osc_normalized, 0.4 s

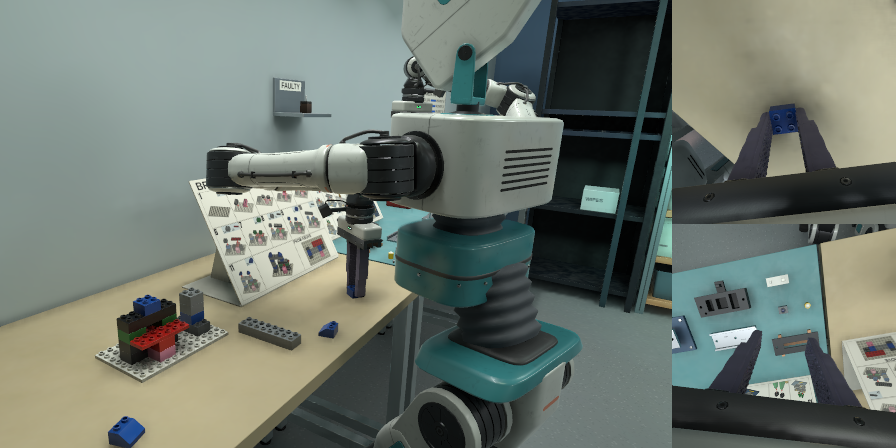R 430 -260 293, 0 0 -100, 0 100 0, 57. L 274 77 19, 0 0 -100, 97 -23 0, 30. Base. Camera -449 770 438, 73 -63 -25, -64 -76 4

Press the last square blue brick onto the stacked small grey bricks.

[0.000, 0.000, 0.000, 0.000, 0.000, 0.000, 0.12, 0.008, 0.059, 0.280, -0.001, 0.000, -0.069, 1.00, 0.000, 0.000, 0.000]
